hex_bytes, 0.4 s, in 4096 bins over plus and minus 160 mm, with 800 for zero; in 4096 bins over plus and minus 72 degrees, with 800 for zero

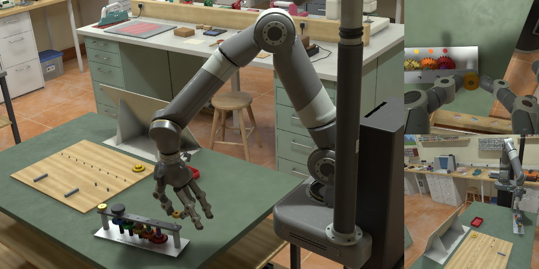R -151 907 1376, 0 100 0, 86 0 -52, 21, tips 0 -24 176, 30 96 176, 0 20 178, -30 97 176. Base. Camera 1042, -4 43 90, 100 8 0

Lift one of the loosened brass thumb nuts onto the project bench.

B7882F8728067FFB81F59800800800800800800800800800800800800800800800
